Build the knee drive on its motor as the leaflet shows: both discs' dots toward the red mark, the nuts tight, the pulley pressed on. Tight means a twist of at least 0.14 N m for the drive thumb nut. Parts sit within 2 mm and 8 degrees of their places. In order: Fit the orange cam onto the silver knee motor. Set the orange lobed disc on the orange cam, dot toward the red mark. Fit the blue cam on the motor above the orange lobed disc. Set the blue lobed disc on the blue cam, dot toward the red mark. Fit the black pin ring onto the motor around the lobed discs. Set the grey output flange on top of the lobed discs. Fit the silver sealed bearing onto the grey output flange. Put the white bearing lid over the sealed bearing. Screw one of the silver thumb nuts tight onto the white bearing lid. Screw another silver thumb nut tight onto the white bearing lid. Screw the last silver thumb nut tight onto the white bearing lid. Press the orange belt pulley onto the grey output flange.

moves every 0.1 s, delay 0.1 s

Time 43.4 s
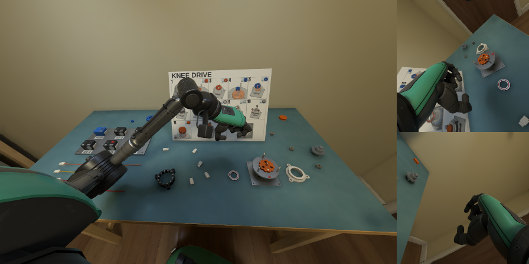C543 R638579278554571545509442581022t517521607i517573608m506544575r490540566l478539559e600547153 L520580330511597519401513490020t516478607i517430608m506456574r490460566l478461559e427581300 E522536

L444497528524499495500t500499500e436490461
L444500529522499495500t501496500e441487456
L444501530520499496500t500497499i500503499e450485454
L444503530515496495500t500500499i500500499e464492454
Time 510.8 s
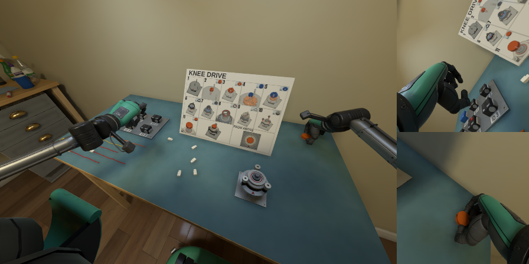C542 R618612356500600501540498592018t516523606i517568607m506543571r490541563l479539557e600564248 L435578362493571570449558436009t518470607i518436608m506456574r490460566l479461559e374547246 E522536

R479470474500490500500m500500497r500500497l501501498
R471471467500484500500i501491497m500500497r500500497l501501498
R467474466499479501500
R464478466499475501500m500500497r500501497l500500498
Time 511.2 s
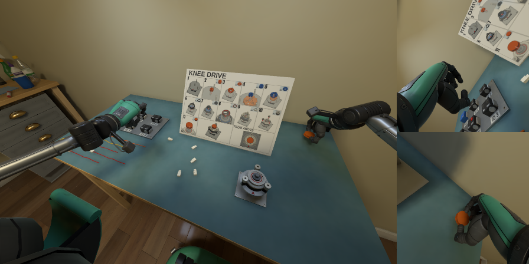C542 R611601347501600502528497596017t517524607i517568608m506543567r490541560l479540554e608563238 L435578362493571570449558436009t518470607i518436608m506456574r490460566l479461559e374547247 E522536

R463481467499472501500e514493474
R462484467499470501500
R462486468499469501500m500501498r499501499l500501499
R462489470499468501500
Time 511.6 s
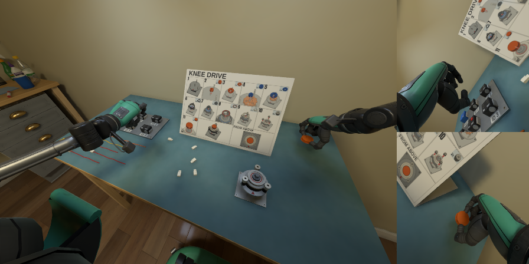C542 R595593333501600502490498599017t517524607i517568608m506543565r491541557l479540552e614561227 L435579362493571570449558436009t518470607i518436608m506456574r490460566l479461559e374547247 E522536

R463490472499468501500
R464491473499468501500m500501499r500501499l500501499
R464493474499468501500
R464495475499469501500
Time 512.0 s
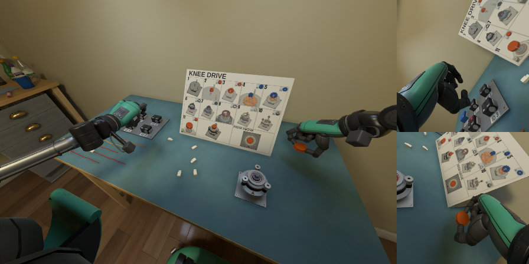C542 R579588321500600502447499585018t517524607i517568608m506545563r490542556l478542551e615561222 L435579362493571570449558436009t518470607i518436608m506456574r490460566l479461559e374547247 E522536

R464495476499469501500
R464496477499468501500
R465497478499468501500
R464499479500468501500
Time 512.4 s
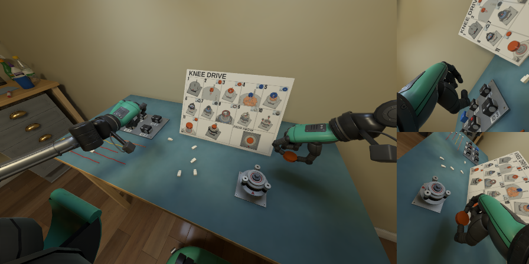C542 R566587312500600501418499558018t517524607i517568608m506545562r490543556l478542551e614562225 L435579362493571570449558436009t518470607i518436608m506456574r490460566l479461559e374547247 E522536

R463500480500469501500
R463502482500470501500e489504522
R465505485499473501500
R472507492499480501500
